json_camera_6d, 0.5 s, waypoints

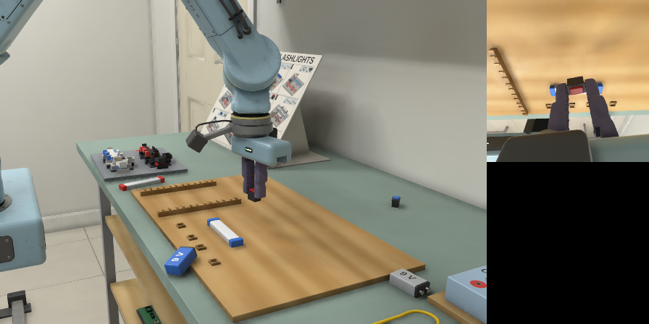R 12 40 801, 0 96 26, 58 21 -79, 20. Base. Camera 333, 0 -96 -27
{"arm": {"position": [0.012, 0.040, 0.801], "rotation": [0.814, -0.155, 0.560, 0.581, 0.213, -0.785], "gripper": 0.020}, "base": [0.000, 0.000, 0.000]}

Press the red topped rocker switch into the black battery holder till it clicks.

{"arm": {"position": [-0.079, -0.008, 0.971], "rotation": [0.869, -0.135, 0.477, 0.496, 0.236, -0.836], "gripper": 0.000}, "base": [0.000, 0.000, 0.000]}
